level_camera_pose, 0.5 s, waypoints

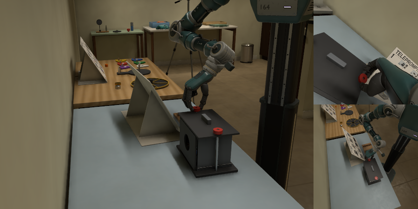R 140 408 1117, -1 100 0, -97 -1 -24, 20, tips 15 28 124, 24 65 126, 5 61 125, -10 43 56, -22 41 51. Base. Camera 575, -1 33 94, 100 2 0
R535602529499600500403499476020t500500500i500500500m500500500r500500500l500500500 B500500500

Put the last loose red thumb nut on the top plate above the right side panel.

R536602529499600500403499476024t500498500i500502500m500501500r500499500
